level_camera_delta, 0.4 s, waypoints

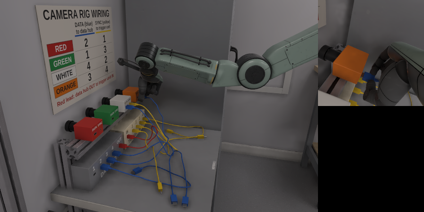R -65 351 991, -22 97 14, 34 -6 94, 4, tips 21 40 128, 25 70 130, 8 54 76, -14 52 67. Camera 512, 0 36 93, 100 0 0

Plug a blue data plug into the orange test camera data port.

R492499501501502503496t505524487i505478486m500500499r500500501
